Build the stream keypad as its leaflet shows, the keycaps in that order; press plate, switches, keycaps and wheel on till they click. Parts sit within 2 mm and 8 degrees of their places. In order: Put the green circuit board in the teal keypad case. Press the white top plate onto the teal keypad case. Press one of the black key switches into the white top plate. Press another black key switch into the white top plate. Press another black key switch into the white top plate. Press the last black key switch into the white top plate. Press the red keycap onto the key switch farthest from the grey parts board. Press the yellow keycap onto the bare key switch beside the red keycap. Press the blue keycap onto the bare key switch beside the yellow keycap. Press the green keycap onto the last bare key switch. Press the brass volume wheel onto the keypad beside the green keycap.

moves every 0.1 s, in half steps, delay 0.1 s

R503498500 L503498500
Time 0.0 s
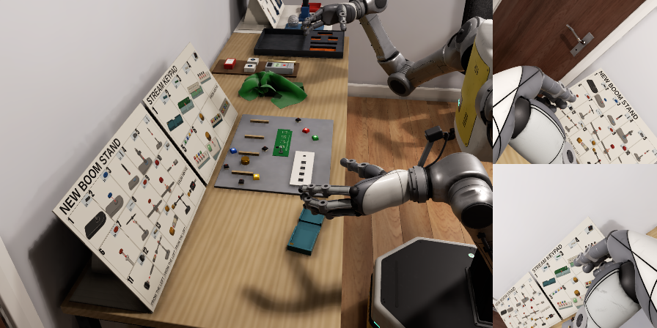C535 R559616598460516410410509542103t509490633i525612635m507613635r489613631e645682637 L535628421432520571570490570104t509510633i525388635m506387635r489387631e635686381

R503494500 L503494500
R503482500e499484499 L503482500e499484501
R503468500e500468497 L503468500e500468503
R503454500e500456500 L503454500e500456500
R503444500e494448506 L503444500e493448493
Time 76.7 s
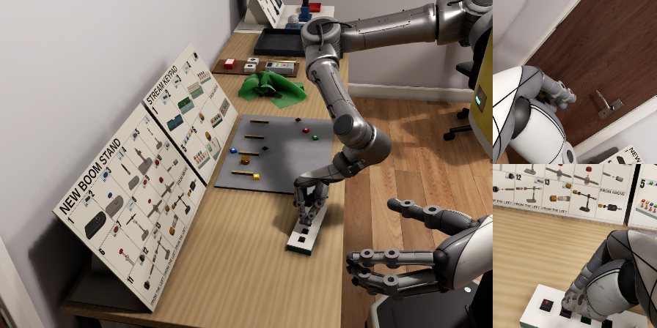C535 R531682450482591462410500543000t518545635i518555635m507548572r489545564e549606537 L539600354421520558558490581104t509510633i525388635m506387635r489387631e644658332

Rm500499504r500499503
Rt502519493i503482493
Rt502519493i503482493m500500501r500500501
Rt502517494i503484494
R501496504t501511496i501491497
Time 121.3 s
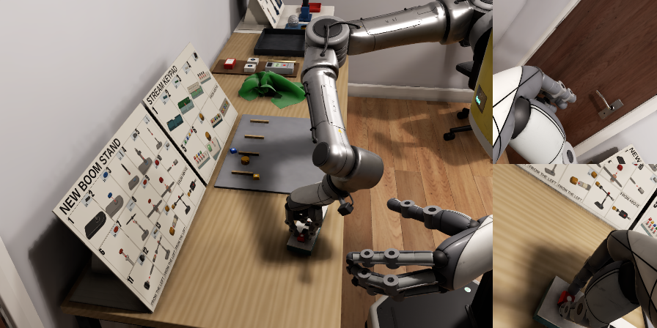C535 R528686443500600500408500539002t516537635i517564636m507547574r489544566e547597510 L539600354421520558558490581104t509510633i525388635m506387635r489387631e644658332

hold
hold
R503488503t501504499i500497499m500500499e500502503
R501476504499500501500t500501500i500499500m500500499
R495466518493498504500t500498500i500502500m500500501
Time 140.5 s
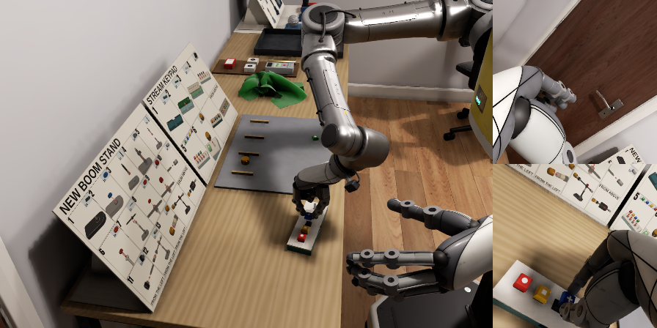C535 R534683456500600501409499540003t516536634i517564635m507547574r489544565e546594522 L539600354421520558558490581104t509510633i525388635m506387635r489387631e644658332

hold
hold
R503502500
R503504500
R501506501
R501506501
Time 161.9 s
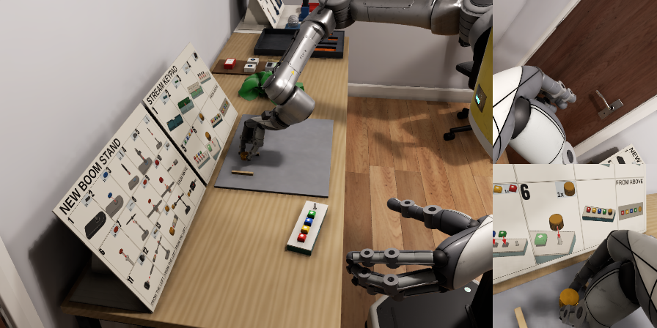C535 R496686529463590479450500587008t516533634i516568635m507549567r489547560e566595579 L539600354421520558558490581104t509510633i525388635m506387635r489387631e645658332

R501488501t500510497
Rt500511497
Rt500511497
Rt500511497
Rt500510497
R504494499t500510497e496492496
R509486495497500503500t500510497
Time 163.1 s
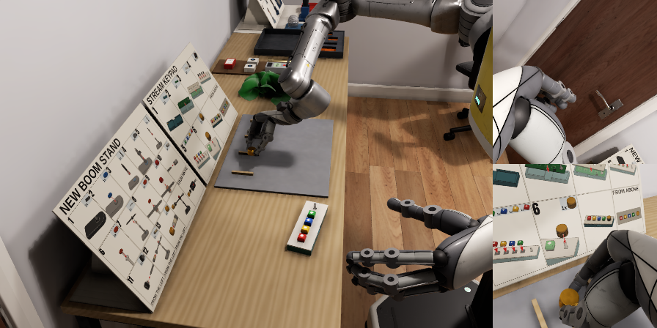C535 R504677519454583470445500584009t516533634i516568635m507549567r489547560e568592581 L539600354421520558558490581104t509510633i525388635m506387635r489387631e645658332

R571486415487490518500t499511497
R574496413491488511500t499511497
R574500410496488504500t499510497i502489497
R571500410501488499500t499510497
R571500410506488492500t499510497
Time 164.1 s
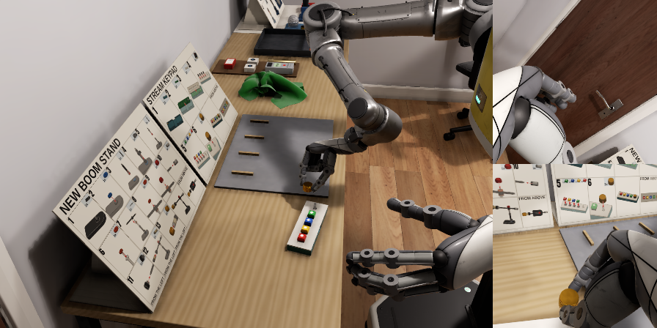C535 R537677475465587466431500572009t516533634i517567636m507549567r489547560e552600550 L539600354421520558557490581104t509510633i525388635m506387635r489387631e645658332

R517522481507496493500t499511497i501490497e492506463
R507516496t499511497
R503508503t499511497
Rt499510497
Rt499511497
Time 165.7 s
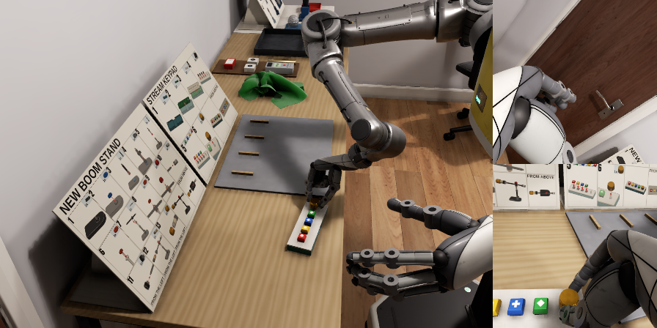C535 R540686472469590470429500570009t516533634i516567635m507549567r489547560e549603539 L539600354421520558558490581104t509510633i525388635m506387635r489387631e645658332

Rt498511497
Rt498511497
Rt498511497
Rt498511497
Rt498511497
Rt499519494i503482494m500499502r500499501
Rt501530488i505471487
R501500501t502535485i507467484m500500501
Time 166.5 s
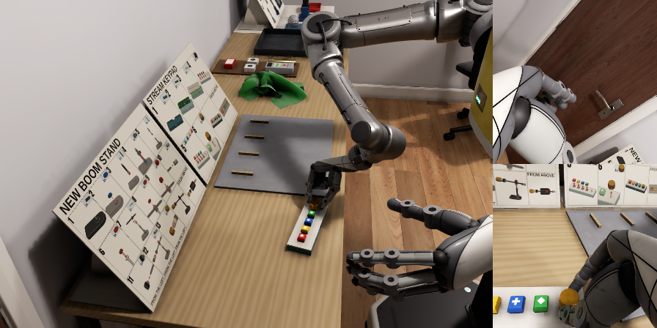C535 R540687471469590470429500570007t516534634i518567635m507548569r489546561e549603539 L539600354421520558558490581104t509510633i525388635m506387635r489387631e645658332

Rt501534485i505466484r500501500
R503502503t501534485i504467484m500501499r500501499
R503506503t502534485
R501510501t501534485
R501514501t502533486
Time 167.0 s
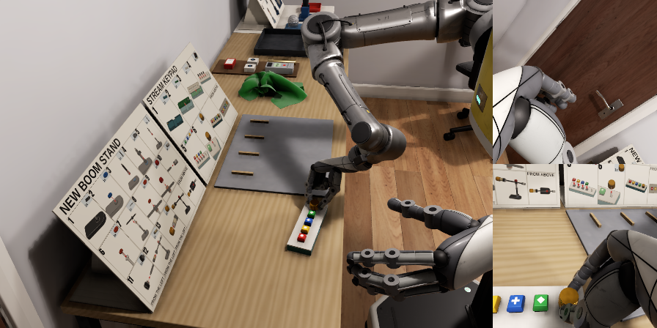C535 R540687471469590470429499570007t516535634i518567635m507549568r489547560e549604539 L539600354421520558558490581104t509510633i525388635m506387635r489387631e645658332

R501514501t502533486
R500512503t502533486
R500508503t502533486
R500500503t502533486
R501496501t502533485
R501494501t502534485
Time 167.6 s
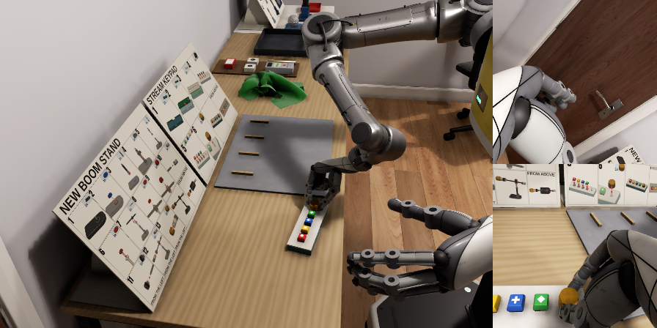C535 R540687471469590470429500570007t516534634i518567635m507549568r489547560e549604539 L539600354421520558558490581104t509510633i525388635m506387635r489387631e645658332

R501492501t502534485
R503490503t502534485
R503490503500500500500t502534485
Rt502534485
Rt502534485
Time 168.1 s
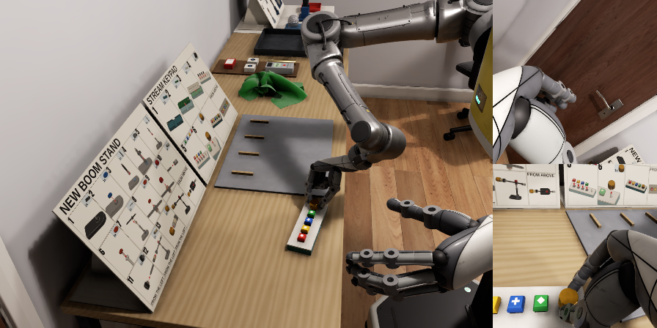C535 R540686471470590470429500570007t516534634i518567635m507549568r489547560e549603539 L539600354421520558558490581104t509510633i525388635m506387635r489387631e645658332

Rt502534485
Rt502534485
R501498501t502534485
R501500501t502534485
R503500503t502534485
R503500503t502534485
Rt502534485
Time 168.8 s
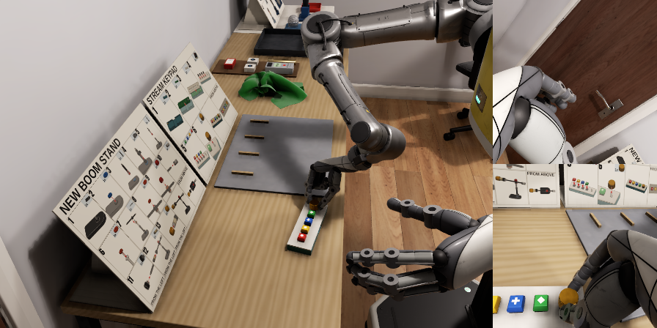C535 R540687472470590470429500570007t516534634i518567635m507549568r489547560e549604539 L539600354421520558558490581104t509510633i525388635m506387635r489387631e645658332

Rt502534485
Rt503534485
Rt503534485
Rt503534485
R503500500t501518494i502482494
Rt500499500i500499500
R501498501i500501500
hold
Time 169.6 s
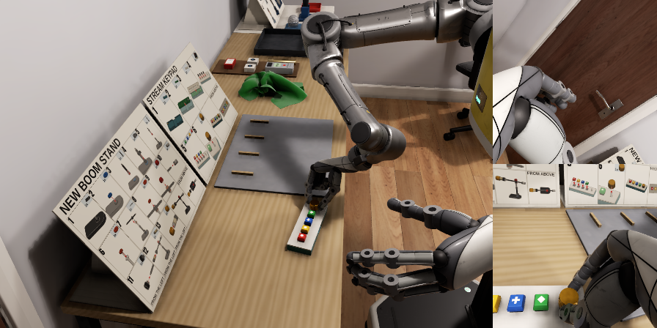C535 R540687472469590470429500570009t516532634i518568636m507549568r489547560e549604539 L539600354421520558558490581104t509510633i525388635m506387635r489387631e645658332

Rt500500499i500500499
Ri500501500
Rt499496500i500505500m500500501r500500501
Rt498492500i499510500m500499505r500498505
Rt498489500i499511500m500498508r500497507
Rt498489500i499511500m500498508r500497507
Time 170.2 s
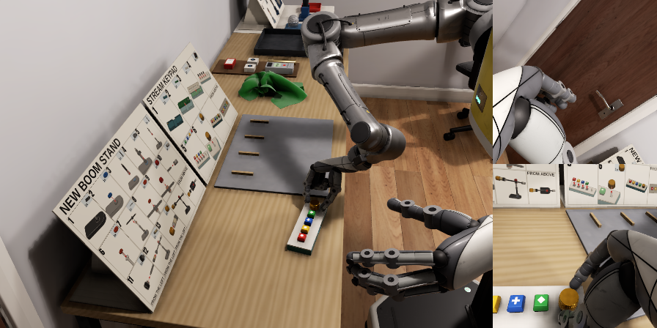C535 R540687472470590470429500570019t515526634i517576635m507548571r489545563e549604539 L539600354421520558558490581104t509510633i525388635m506387635r489387631e645658332

Rt498490500i499510500m500500506r500499506
Rt498490500i499510500m500500504
Ri500507500
Rr500500501
Ri500501500
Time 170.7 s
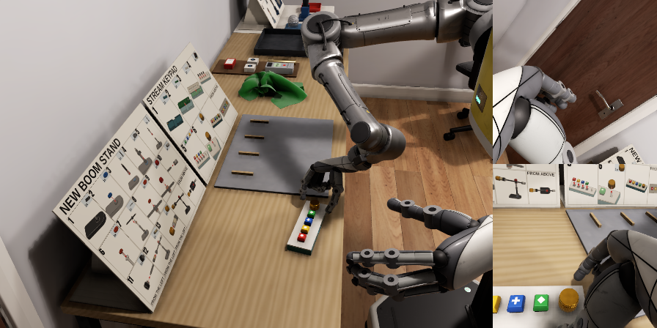C535 R540687472470590470429500570042t512511634i516591635m507547580r489544571e549604539 L539600354421520558558490581104t509510633i525388635m506387635r489387631e645658332

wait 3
R501492501
R501480501
R503460506
R503440514500502500500
R499420528500504500500
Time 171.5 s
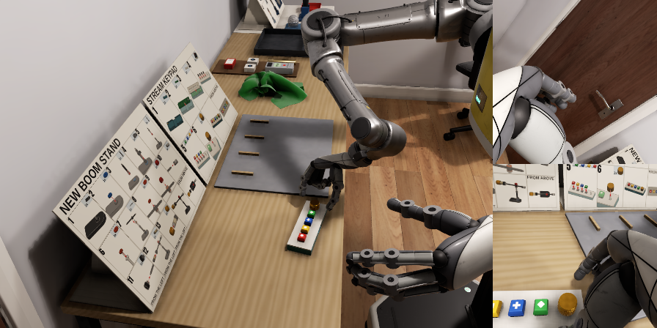C535 R540683472470590470429500570042t512510634i516591635m507547580r489543571e549601540 L539600354421520558558490581104t509510633i525388635m506387635r489387631e645658332

R496406542500506500500
R494404558500506500500
R491414572500506500500
R490438587
R488470603501504499500
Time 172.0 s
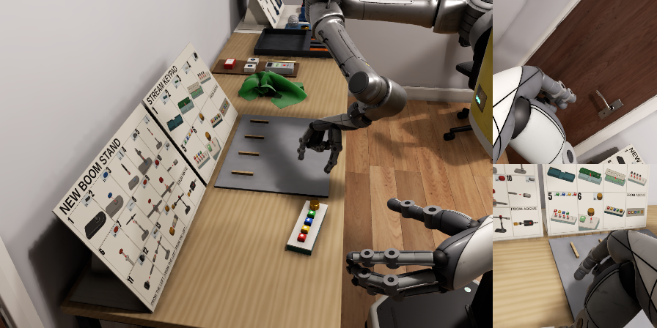C535 R539661484468590471432500574042t512510634i516591635m507547580r489543571e552582554 L539600354421520558558490581104t509510633i525388635m506387635r489387631e645658332

R489492604501506499500
R489498596500506500500
R493500576
R496500551500502500500
R499498528
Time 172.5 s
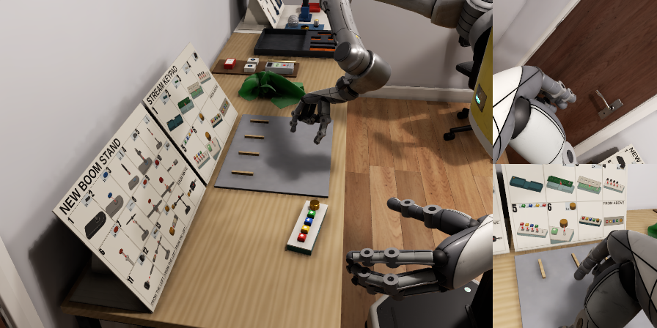C535 R536657509468590472435500576042t512510634i516591635m507547580r489543571e568574580 L539600354421520558558490581104t509510633i525388635m506387635r489387631e645658332

R501498513
hold
hold
hold
hold
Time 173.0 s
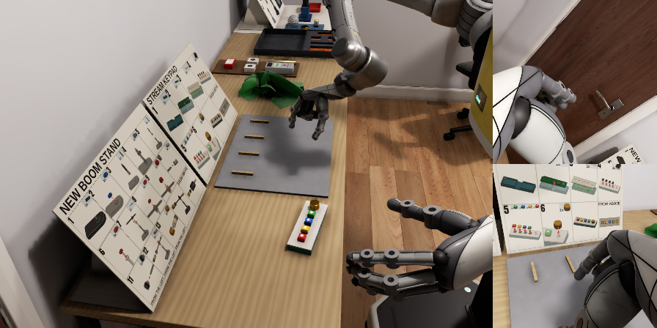C535 R535657512468591473435500576042t512510634i516591635m507547580r489543571e569574581 L539600354421520558558490581104t509510633i525388635m506387635r489387631e645658332

hold
hold
hold
hold
hold
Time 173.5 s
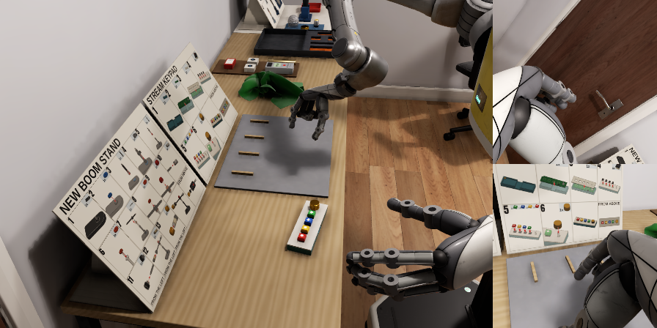C535 R535657512468591473436500576042t512510634i516591635m507547580r489543571e569574581 L539600354421520558558490581104t509510633i525388635m506387635r489387631e645658332

done
